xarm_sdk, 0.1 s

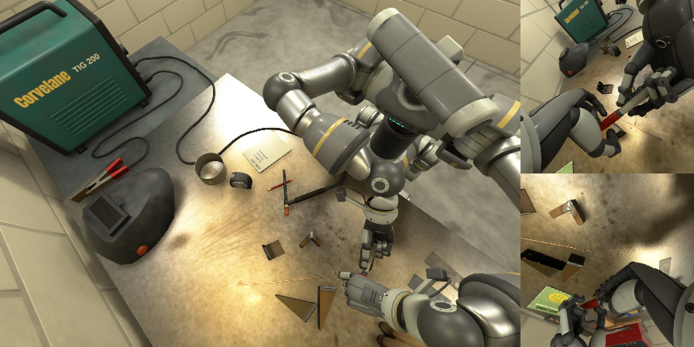R 685 161 165, 87 46 -20, -33 21 -92, 0, tips 14 34 104, 19 41 104, 5 52 105, -9 36 47, -18 35 43. L 726 178 147, -10 6 -99, -34 93 9, 14, tips 14 -20 90, 14 -57 91, 5 -37 61, -8 -34 55, -18 -33 50. Camera 838 55 745, -24 -35 -90, -70 70 -9
right.set_servo_cartesian([685.0, 161.0, 164.6, -102.4, 19.5, -66.4])
right.set_gripper_position(0)
right.move_thumb(13.6, 34.4, 103.8)
right.move_index(19.4, 41.2, 104.2)
right.move_middle(5.2, 51.5, 105.4)
right.move_ring(-8.9, 35.7, 46.6)
right.move_little(-18.3, 35.1, 42.6)
left.set_servo_cartesian([725.6, 177.9, 146.6, 174.6, -4.1, -159.5])
left.set_gripper_position(150)
left.move_thumb(13.9, -20.3, 89.5)
left.move_index(14.5, -57.4, 90.6)
left.move_middle(5.3, -36.7, 61.5)
left.move_ring(-8.4, -33.5, 55.1)
left.move_little(-17.8, -33.0, 49.5)

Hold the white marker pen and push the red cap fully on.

right.move_thumb(14.3, 49.5, 97.3)
right.move_index(18.2, 37.1, 102.5)
right.move_middle(4.8, 41.6, 101.0)
right.move_ring(-9.1, 36.0, 46.3)
right.move_little(-18.0, 35.0, 42.5)
left.set_servo_cartesian([725.5, 178.0, 146.6, 174.7, -4.0, -159.4])
left.set_gripper_position(105)
left.move_thumb(13.9, -24.7, 88.7)
left.move_index(14.5, -53.1, 89.7)
left.move_middle(5.3, -36.7, 60.6)
left.move_ring(-8.4, -33.7, 54.0)
left.move_little(-18.1, -33.0, 48.4)
